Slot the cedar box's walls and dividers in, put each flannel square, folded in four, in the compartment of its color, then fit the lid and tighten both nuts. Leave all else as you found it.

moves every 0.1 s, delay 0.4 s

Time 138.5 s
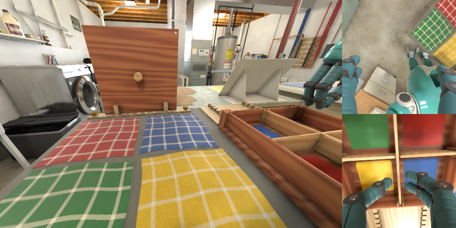C525 R600525321497600499401497483022t500480645i512519646m488519647e641486261 L411433215500600500570500572126t500575645i512426647m488426647e435405151 E454525

R497500503 B499500496
R496500503500499501500 B499500495
R495500503 B499500494
R494500505500499500500 B499500492
R492500506500498500500 B499501491
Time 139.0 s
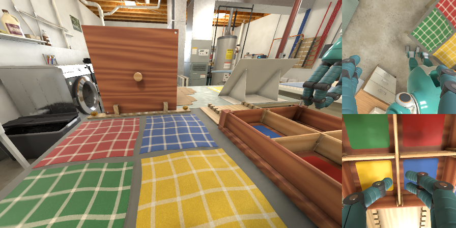C525 R596525319497600498402497483022t500480645i512519646m488519647e637486259 L407433215500600500570500571126t500575645i512426647m488426647e430405151 E454525

R491500507501498500500 B499501490
R490500507501498500500 B499500489
R489500508500497500500 B498500487
R488501509500497500500 B498501486
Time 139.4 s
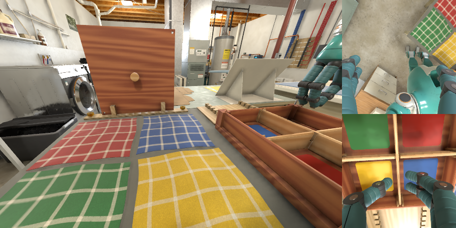C525 R594525321497600498402496482022t500480645i512519646m488519647e637486262 L407433215500600500571500571126t500575645i512426647m488426647e430405151 E454525

R487500509500497500500 B498501485
R485500509500497500500 B498500484
R484500510500497500500 B498500483
R484500510500496500500 B498501482
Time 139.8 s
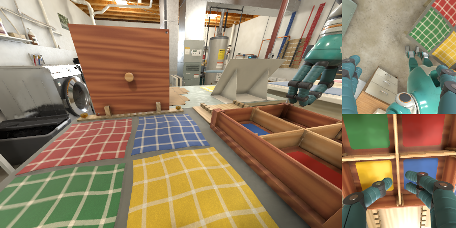C525 R590525324497600498402496478022t500480645i512519646m488519647e637485267 L407433215500600500571500570126t500575645i512426647m488426647e430405151 E454525

R483500510500496500500 B497501481
R482500510500496500500 B497501480
R481500511500496500500 B497501479
R480500511500496501500 B497500479
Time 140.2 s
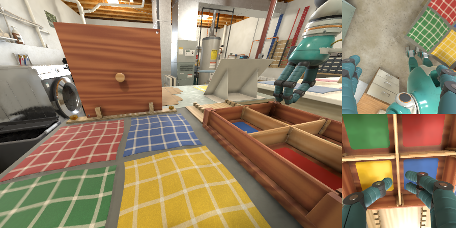C525 R586526329497600498404497473022t500480645i512519646m488519647e638483276 L411434215500600500571500571126t500575645i512426647m488426647e433406151 E454525

R479500511500496501500 B497500478
R479500511500496500500 B498501477
R478499510500496500500 B497501477
R476499510500495500500 B497501477
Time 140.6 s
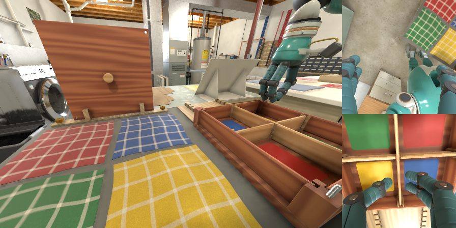C525 R578526332497600498406497467022t500480645i512519646m488519647e634481283 L410434214500600500571500571126t500575645i512426647m488426647e432406150 E454525

R477500510501495500500 B497501476
R477500510501495501500 B497501476
R476500510500495501500 B497501476
R475500509500495500500 B497501475
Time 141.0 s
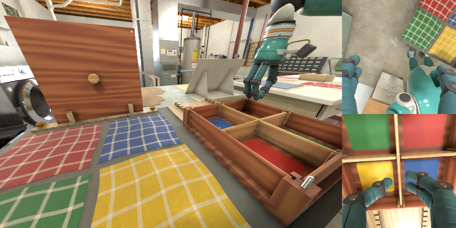C525 R570523339497600497408496461022t500480645i512519646m488519647e631473296 L411431216500600500571500571126t500575645i512426647m488426647e434403153 E454525

R475500508500496500500 B497501475
R476500508500496500500 B496501476
R476500508500495501500 B496501476
R476500507500495501500 B497500476
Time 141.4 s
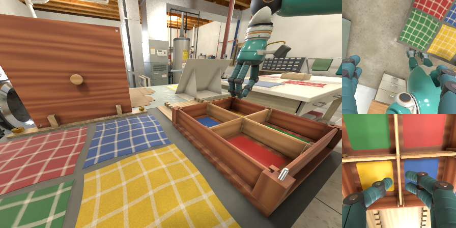C525 R559524344497600497411496455022t500480645i512519646m488519647e623468304 L409432218500600500572500570126t500575645i512426647m488426647e431404154 E454525

R476500506500495500500 B497500476
R476500506500495500500 B497501477
R476499506500496500500 B497501477
R477499505500496501500 B497501478
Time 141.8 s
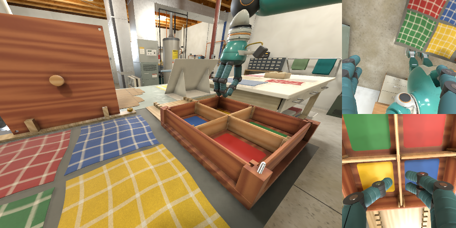C524 R547522349497600497414496449022t500480645i512519646m488519647e613455313 L408430220500600500572500570126t500575645i512426647m488426647e430402156 E454525

R478500505500496501500 B497501478
R479500504500496500500 B498501479
R479500504501496500500 B498501480
R479500504501496500500 B497500481
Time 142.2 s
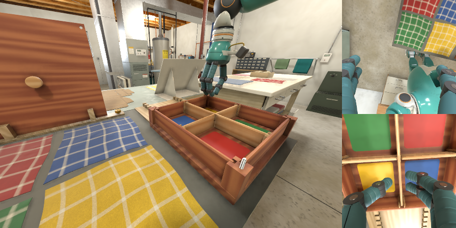C524 R538522348498600497417497444022t500480645i512519646m488519647e600439314 L409431216500600500572500570126t500575645i512426647m488426647e431403152 E454525

R481499503500496500500 B497500481
R482500502500497501500 B498501482
R483500502500497501500 B498501483
R483500501500497500500 B498500485
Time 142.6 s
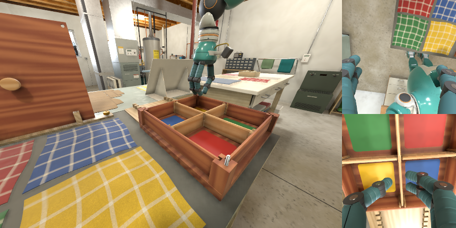C525 R529523352498600497421497439022t500480645i512519646m488519647e587431318 L409431218500600500572500570126t500575645i512426647m488426647e431403154 E454525

R485500501500497500500 B498500486
R487500501500498500500 B498501487
R488500501500498500500 B498501488
R489500500500498500500 B499500490
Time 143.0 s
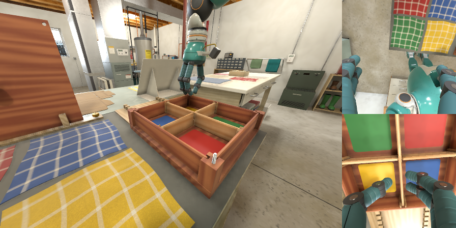C525 R516525358498600497426496433022t500480645i512519646m488519647e574431325 L407433220500600500570500571126t500575645i512426647m488426647e431405157 E454525

R490500501500498500500 B499500491
R492500501500498500500 B499500492
R493500501 B499500493
R494499500 B499500495
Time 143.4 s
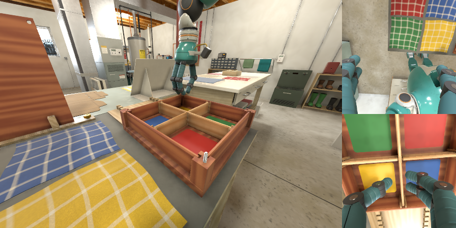C525 R513526348498600497428497431022t500480645i512519646m488519647e570431315 L409434211500600500571500571126t500575645i512426647m488426647e432406147 E454525

R496500500500499500500 B500501496
R498500500 B500501497
R498500500
hold
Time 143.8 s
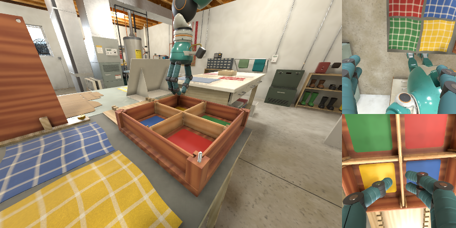C525 R509524356498600497429497429022t500480645i512519646m488519647e565429323 L409432218500600500571500571126t500575645i512426647m488426647e432404154 E454525

hold
hold
hold
E506503
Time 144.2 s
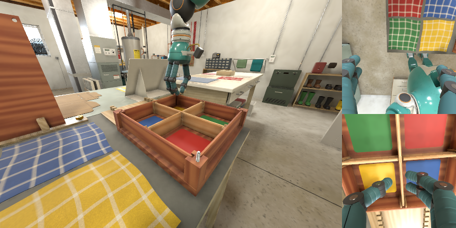C525 R507524356499600497430497428022t500480645i512519646m488519647e564429324 L409432218500600500570500571126t500575645i512426647m488426647e432404154 E454525

E526513
E557529
E591546
E615558
E624562
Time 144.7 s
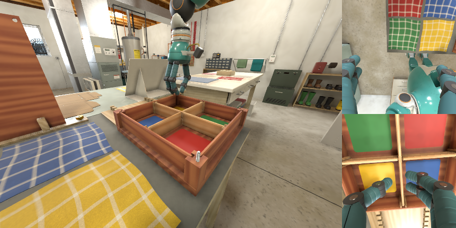C525 R507524356498600497430497428022t500480645i512519646m488519647e564429324 L409432218500600500570500571126t500575645i512426647m488426647e432404154 E455525

E616558
E591546
E556528
hold
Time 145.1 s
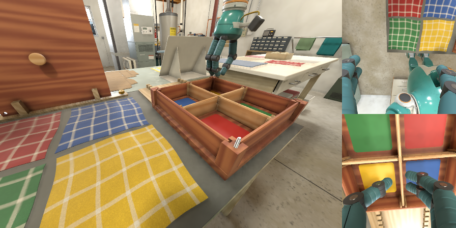C532 R538521350498600497415497448022t500480645i512519646m488519647e585426305 L409429241500600500586500551126t500575645i512426647m488426647e415401173 E477537

hold
hold
hold
hold
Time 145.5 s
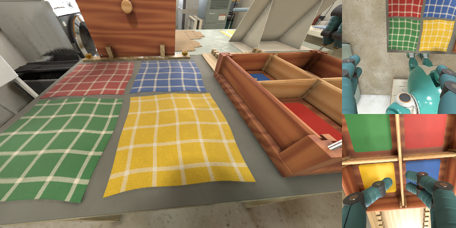C546 R590515318497600499400497493022t500480645i512519646m488519647e611420256 L425423281500600500600500506126t500575645i512426647m488426647e399395218 E499547

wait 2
R501499500
R503498500500499500500
R505497500501498500500
R508495500502497499500
R511493499502496499500e504496492
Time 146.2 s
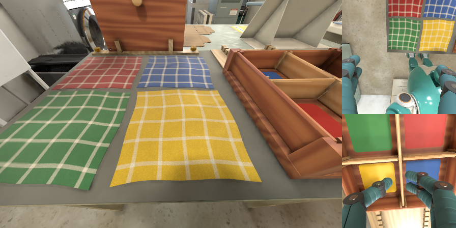C548 R595514313497600499400497499022t500480645i512519646m488519647e612419250 L428422286500600500600500500126t500575645i512426647m488426647e398394225 E500548

R514491498502495499500e505495490
R516490498503494499500e506496488 Le500501501
R518491497503493499500e507498488
R519490497503492499500e509499485
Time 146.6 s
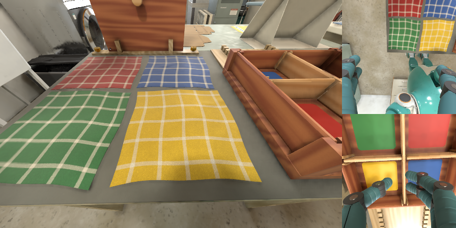C548 R599512313497600501400498495022t500480645i512519646m488519647e614419248 L428422286500600500600500500126t500575645i512426647m488426647e398394224 E500548

R520486497504491499500e510498482
R520489494503490499500e511500483
R521490493503489500500e511502482
R521492492504488500500e511503481
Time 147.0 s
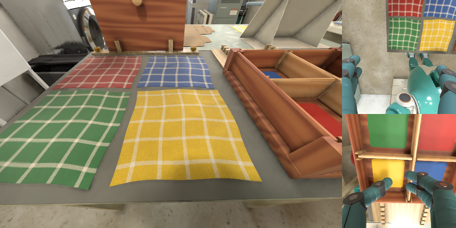C548 R606507313498600506401499484022t500480645i512519646m488519647e617417242 L428422287500600499600500500126t500575645i512426647m488426647e398394225 E500548

R519498491503487500500e514509481
R517494493504485500500e514508480
R516500490504484500500e513510482
R512504491504483501500e514514483
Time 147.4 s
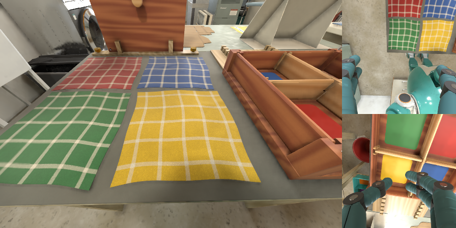C548 R616504309497599510405501468022t500480645i512519646m488519647e622419233 L428424286500600499600500500126t500575645i512426647m488426647e398395225 E500548

R508507493504481502500e514519486
R504508495504479502500e513520487
R498513496504477502500e513524491
R493514499505476502500e512525494
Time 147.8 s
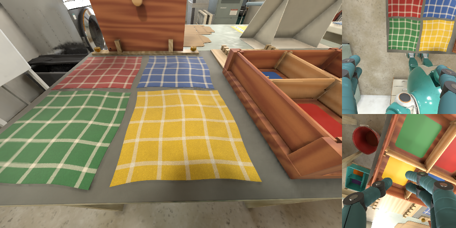C548 R622503306493599516416503446022t500480645i512519646m488519647e629424225 L428422286500600499600500500126t500575645i512426647m488426647e398394225 E500548

R488517499505474502500e511527497
R483519502506472503500e510529502
R477517507507470503500e508528507
R470516509508467502500e506528512
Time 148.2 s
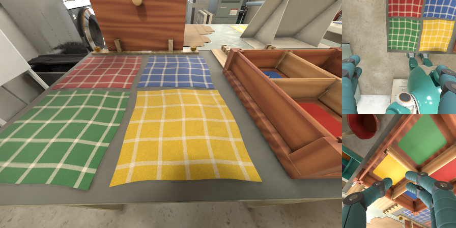C548 R621507304484597519439505421022t500480645i512519646m488519647e635433221 L428422286500600500600500500126t500575645i512426647m488426647e398394224 E500548

R465515510508465502500e504527516
R462515510509464502500e500526520
R458513512510462502500e498523523
R455509512511461501500e495518527 Le500499499
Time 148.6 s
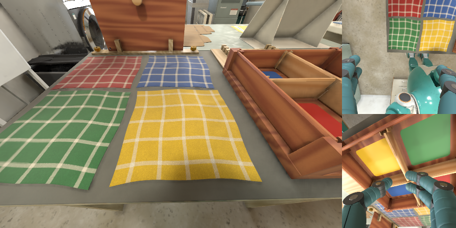C548 R611515307471594518481512403022t500480645i512519646m488519647e638446223 L428422286500600500600500500126t500575645i512426647m488426647e398394224 E500548

R454504512513460500500e492514529
R452503510513458500500e490513531
R451505508513458499500e487511534
R453499509514458499500e486505533
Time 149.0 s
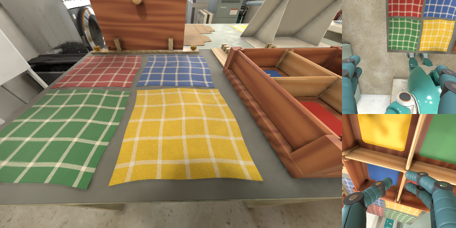C548 R593519312461591511535527410022t500480645i512519646m488519647e638455235 L429421288500600500600500500126t500575645i512426647m488426647e399394226 E500548

R454496507514458498500e484500533
R456498503513459497500e482498533
R458493503513460497500e480493531
R461494501512460497500e479490530
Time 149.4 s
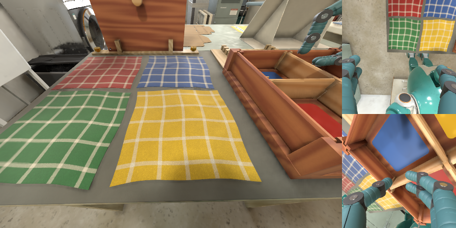C548 R571521315457590503581540456022t500480645i512519646m488519647e632460248 L428422286500600500600500500126t500575645i512426647m488426647e398394224 E500548

R465494500512461496500e478488528
R469494500511463495500e478486525
R472492500511465495500e478484523
R475493498510467495500e478484520
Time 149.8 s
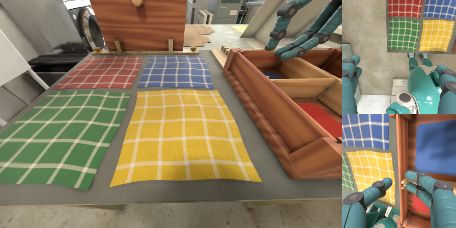C548 R553519316462592495590538519022t500480645i512519646m488519647e623458262 L428422286500600500600500500126t500575645i512426647m488426647e398394224 E500548

R479493498509468494500e478482518
R482492499508471494500e478481515
R485495499506473493500e479483514
R488492500506475494500e481482511
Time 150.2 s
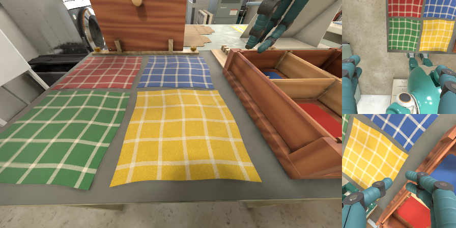C548 R540517315473596493568524569022t500480645i512519646m488519647e613452273 L428422286500600499600500500126t500575645i512426647m488426647e398394225 E500548

R490494499505477494500e483484509
R492494500505480494500e484484507
R494495500504483494500e485486505
R495495500503486495500e488488504
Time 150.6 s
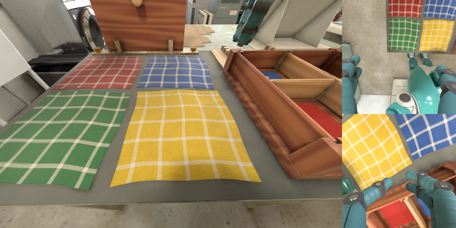C548 R534514315485599494535511593022t500480645i512519646m488519647e604444279 L428422286500600499600500500126t500575645i512426647m488426647e399394225 E500548

R496495501503488496500e490490503
R497498500502491497500e492493503
R498496500501493498500e494493501
R499499499500496498500
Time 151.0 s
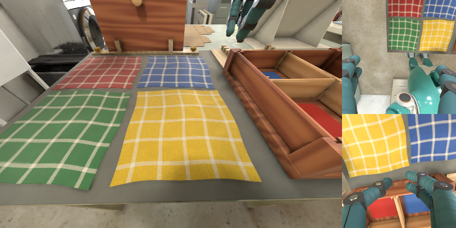C548 R531511315495600498509502600022t500480645i512519646m488519647e598437281 L428422286500600500600500500126t500575645i512426647m488426647e399394224 E500548

hold
hold
R501500501500500500500
hold
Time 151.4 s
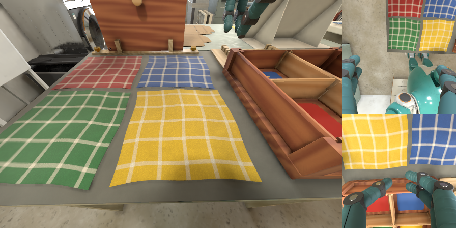C548 R531510315499600500498500600022t500480645i512519646m488519647e595434282 L428422286500600500600500500126t500575645i512426647m488426647e398394224 E500548

R500500500
hold
L499500500501499500500
L498499500502498500500
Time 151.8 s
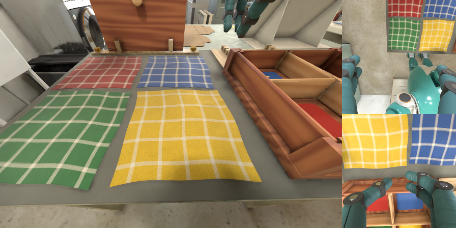C548 R531510315499600500498500600022t500480645i512519646m488519647e595435282 L428422286500600500600500500126t500575645i512426647m488426647e398394225 E500548

L497498500502498499500
L496498501503497499500
L495498501505495499500e497499491
L494497501506494499500e497499488
L493496500506493498500e495500488
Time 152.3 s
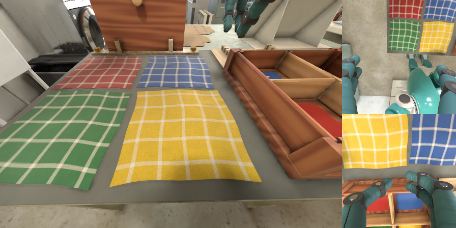C548 R531510315499600500498500600022t500480645i512519646m488519647e595435282 L427422286501600502600499502126t500575645i512426647m488426647e398394224 E500548

L490497501507493498500e493503488
L486496499507495499500e491504486
L481497497506496500500e488506486
L479496495507497500500e487507484
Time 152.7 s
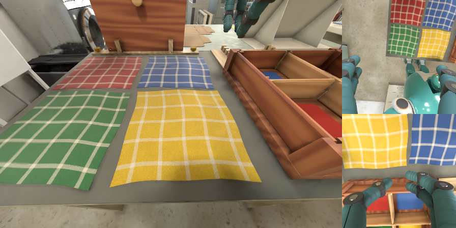C548 R531510315499600500498500600022t500480645i512519646m488519647e595435282 L424421287502599510599497511126t500575645i512426647m488426647e396395219 E500548

L478498495507497500500e486510484
L478499496507497500500e485512486
L478499497508497500500e484513486
L478501498508498500500e484514487
